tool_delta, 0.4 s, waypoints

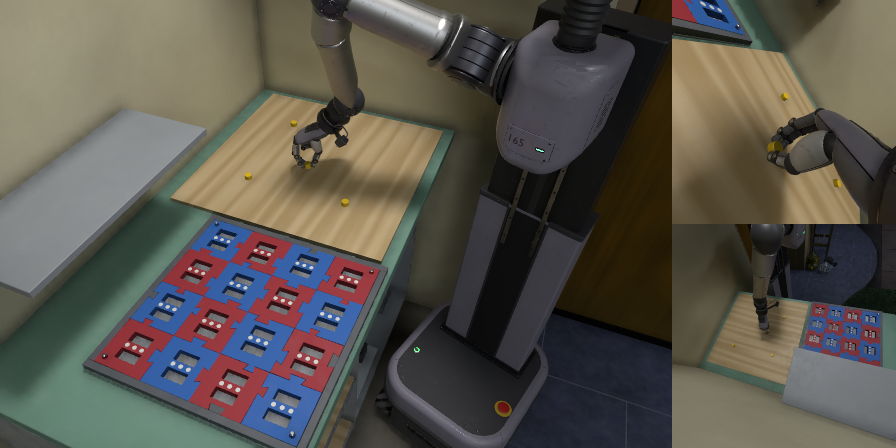R -67 776 1039, 0 100 0, -99 0 17, 9, tips 12 28 104, 20 50 105, 6 50 106, -8 36 46. Base. Camera 1655, 0 69 73, 100 0 0

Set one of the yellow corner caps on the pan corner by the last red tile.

R606506501500500507491t503527487i497485494m498485492r500500500 B500500500
